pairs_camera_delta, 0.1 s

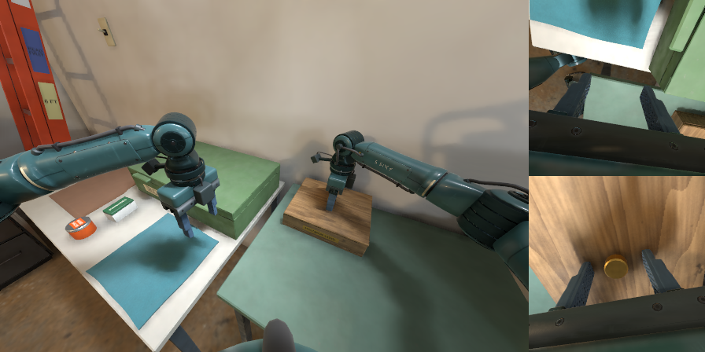R 229 83 598, 0 83 56, 49 -49 72, 65. L -148 103 412, 0 83 56, 49 -49 72, 65. Base. Camera 480, 0 -83 -56

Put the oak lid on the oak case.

R: position x=-1 y=-7 z=-5 rotation rx=+0.0 ry=+0.0 rz=+0.0 | L: position x=+0 y=+0 z=+0 | base forward=+0 left=+0 turn_left=+0.0
